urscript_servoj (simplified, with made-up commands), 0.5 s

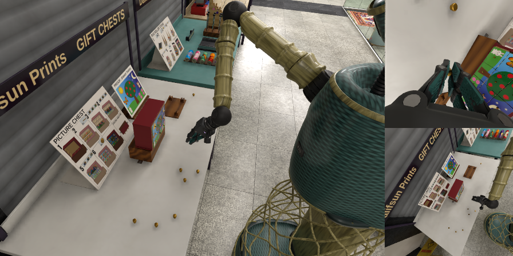R joints 119 46 32 139 40 70 23, 586 -269 113, 53 -23 -82, 83 -7 56, 9. Torso joints 705. Base. Camera 621 647 987, -3 -75 -66, -100 0 5
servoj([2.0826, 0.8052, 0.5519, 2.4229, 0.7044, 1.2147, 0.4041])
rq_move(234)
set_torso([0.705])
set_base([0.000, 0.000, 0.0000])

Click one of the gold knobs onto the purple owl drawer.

servoj([2.0197, 0.8568, 0.4798, 2.4403, 0.2173, 1.4334, 0.5647])
rq_move(255)
set_torso([0.704])
set_base([0.000, 0.000, 0.0001])
